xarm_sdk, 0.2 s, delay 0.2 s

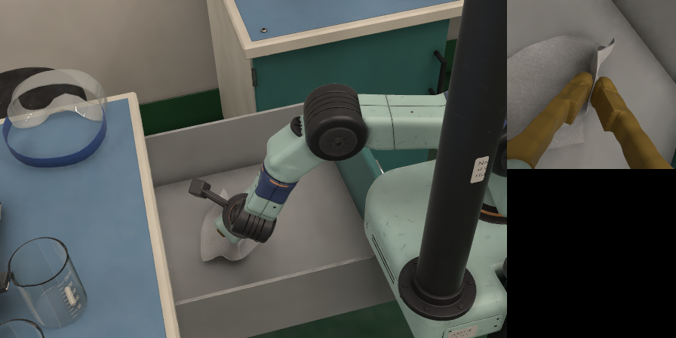R 292 325 46, 72 2 -69, 37 -85 36, 2. Camera -449 408 889, 70 -11 -71, -23 -97 -7
arm.set_servo_cartesian([291.9, 325.1, 46.2, 152.2, -38.5, 41.9])
arm.set_gripper_position(17)

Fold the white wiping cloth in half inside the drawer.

arm.set_servo_cartesian([292.4, 328.3, 44.3, 145.1, -31.1, 52.0])
arm.set_gripper_position(46)
